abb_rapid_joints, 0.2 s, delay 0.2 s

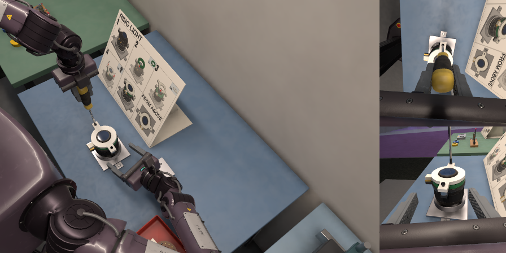R joints 63 68 -111 121 -1 30 -137, 321 -28 990, 1 98 -21, 100 -1 0, 84. L joints 146 37 -121 131 -66 37 -100, 348 130 1151, 0 0 -100, 98 -18 0, 28. Torso joints 799. Base. Camera 73 -474 1937, 43 32 -85, 64 -77 4
T_ROB_R: MoveAbsJ [62.5,68.4,-110.8,121.1,-0.6,29.5,-136.6], vmax, fine, tool0;
T_ROB_R: g_MoveTo 84.4;
T_ROB_L: MoveAbsJ [146.5,36.8,-120.7,131.5,-65.7,36.6,-100.2], vmax, fine, tool0;
T_ROB_L: g_MoveTo 28.4;
Set_torso [798.9];
Set_base [0.0,0.0,0.0];

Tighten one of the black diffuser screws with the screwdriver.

T_ROB_R: MoveAbsJ [62.6,68.5,-110.8,121.3,-0.6,29.5,-136.7], vmax, fine, tool0;
T_ROB_L: MoveAbsJ [147.1,37.1,-120.0,131.7,-66.2,37.5,-99.6], vmax, fine, tool0;
T_ROB_L: g_MoveTo 0.0;
Set_base [0.0,-0.1,0.0];
